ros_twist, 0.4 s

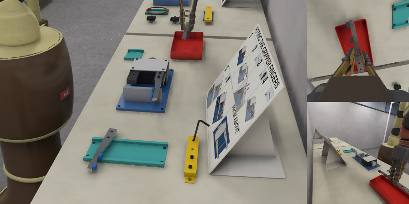R 517 478 108, -1 -1 -100, -100 -5 1, 21. Base. Camera 984 -1097 691, -32 80 -50, 93 36 -1

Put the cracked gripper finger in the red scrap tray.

twist: {linear: {x: 0.002, y: 0.034, z: -0.103}, angular: {x: 0.00, y: 0.00, z: 0.00}}
gripper: {position: 0.015}
cmd_vel: {linear: {x: 0.000, y: 0.000}, angular: {z: 0.000}}
